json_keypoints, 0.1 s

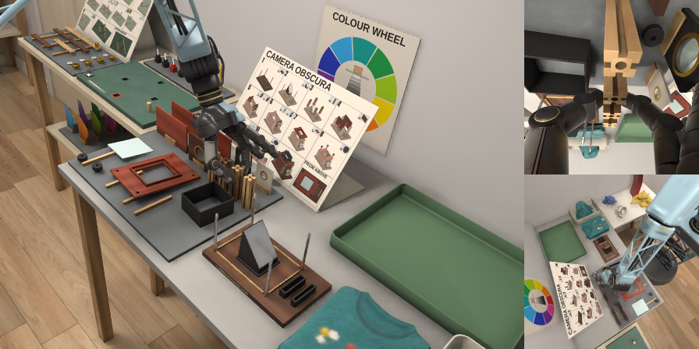R 725 -105 89, 2 -50 -87, 100 -1 3, 15, tips 0 -20 175, 30 114 166, 0 18 177, -30 114 166. Camera 55 -749 768, 62 52 -59, 69 -72 10
{"arm": {"points": [721.7, -45.5, 192.8, 707.2, -105.2, 88.2, 741.8, -105.5, 89.4], "thumb": [0.0, -20.2, 174.7], "index": [30.3, 113.8, 166.2], "middle": [0.0, 17.7, 177.3], "ring": [-30.3, 113.9, 165.9]}}

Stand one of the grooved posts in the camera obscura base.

{"arm": {"points": [721.7, -45.4, 192.9, 714.4, -105.2, 88.6, 734.5, -105.4, 89.3], "thumb": [0.0, 6.6, 162.7], "index": [30.3, 109.6, 169.0], "middle": [0.0, -22.4, 154.6], "ring": [-30.3, 106.3, 170.9]}}
